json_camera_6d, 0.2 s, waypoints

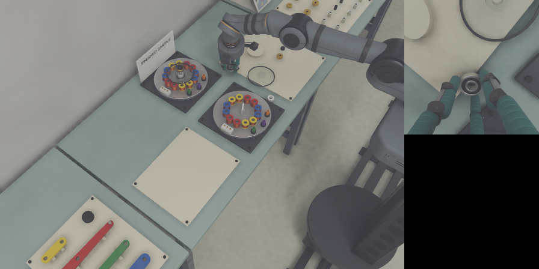R 121 -285 1558, 7 30 95, 66 70 -27, 39. Base. Camera 2035, -2 -55 -84
{"arm": {"position": [0.121, -0.285, 1.558], "rotation": [0.749, -0.645, 0.148, 0.658, 0.702, -0.271], "gripper": 0.039}, "base": [0.000, 0.000, 0.000]}

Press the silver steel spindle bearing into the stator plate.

{"arm": {"position": [0.128, -0.263, 1.491], "rotation": [0.796, -0.578, 0.179, 0.604, 0.738, -0.301], "gripper": 0.029}, "base": [0.000, 0.000, 0.000]}
